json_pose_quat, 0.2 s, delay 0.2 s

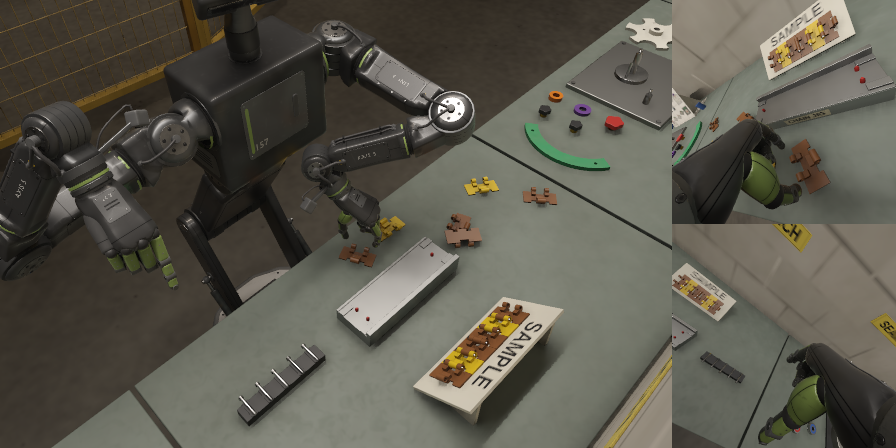R 296 -404 401, 0 0 -100, 100 0 0, 72, tips 15 -12 123, 15 106 124, 6 44 75, -10 40 66, -21 39 60. L 284 58 46, 0 0 -100, -90 -43 0, 38, tips 14 -10 124, 15 -83 125, 6 -44 75, -10 -40 66, -21 -39 60. Base. Camera 872 -555 1066, -49 45 -75, 70 72 -3
{"right": {"position": [0.296, -0.404, 0.401], "rotation": [0.001, -0.707, -0.707, 0.000], "gripper": 0.072, "thumb": [0.015, -0.012, 0.123], "index": [0.015, 0.106, 0.124], "middle": [0.006, 0.044, 0.075], "ring": [-0.010, 0.040, 0.066], "little": [-0.021, 0.039, 0.060]}, "left": {"position": [0.284, 0.058, 0.046], "rotation": [0.002, 0.845, -0.535, -0.002], "gripper": 0.038, "thumb": [0.014, -0.010, 0.124], "index": [0.015, -0.083, 0.125], "middle": [0.006, -0.044, 0.075], "ring": [-0.010, -0.040, 0.066], "little": [-0.021, -0.039, 0.060]}, "base": [0.000, 0.000, 0.000]}

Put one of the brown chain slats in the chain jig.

{"right": {"index": [0.016, 0.106, 0.124], "ring": [-0.010, 0.041, 0.066]}, "left": {"position": [0.284, 0.059, 0.021], "rotation": [0.001, 0.845, -0.535, 0.003], "thumb": [0.015, -0.010, 0.124], "ring": [-0.010, -0.041, 0.066], "little": [-0.021, -0.040, 0.059]}}
